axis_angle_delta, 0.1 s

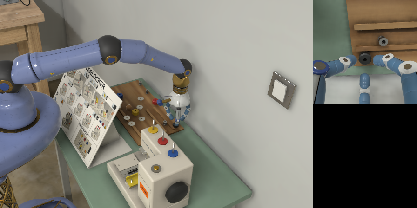R 623 -253 51, -1 1 -100, 72 69 0, 32, tips 0 -24 146, 21 12 146, -21 12 146. Base. Camera -289 -1026 1037, 57 56 -61, 72 -69 4

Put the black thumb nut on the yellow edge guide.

position: 0.2 -0.1 -0.2; rotation: -0.10 -0.78 0.62 0.9; gripper: 3.2; thumb: 0.0 0.0 0.0; index: 0.0 0.0 0.0; middle: 0.0 0.0 0.0
